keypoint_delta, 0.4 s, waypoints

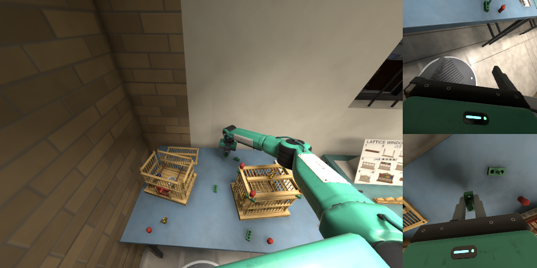R 179 730 640, 1 100 1, 95 -1 -32, 19. L -26 722 -29, 60 69 41, 75 -32 -57, 110. Base. Head -10 40. Camera 810, 0 65 76, 100 0 0

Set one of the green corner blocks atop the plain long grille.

R402396443514499485480499511 L500500500500500499500500499 B500500500
